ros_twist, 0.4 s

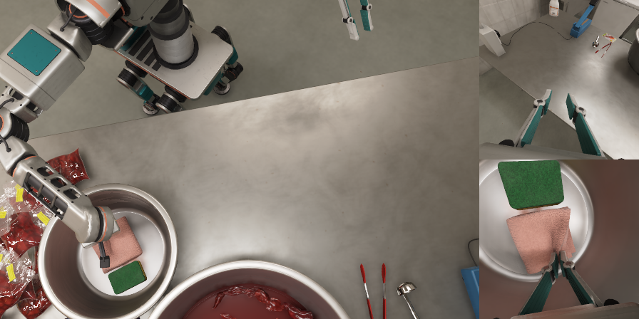R 372 -752 45, -19 -17 -97, -44 -87 24, 5. L 686 92 303, 63 -22 -74, -33 -94 0, 36. Camera 748 -588 1219, -14 21 -97, 83 55 0

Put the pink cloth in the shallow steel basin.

right_twist: {linear: {x: -0.002, y: -0.004, z: 0.025}, angular: {x: 0.23, y: -0.12, z: 0.00}}
right_gripper: {position: 0.003}
left_twist: {linear: {x: 0.000, y: 0.000, z: 0.000}, angular: {x: 0.00, y: 0.00, z: 0.00}}
left_gripper: {position: 0.036}
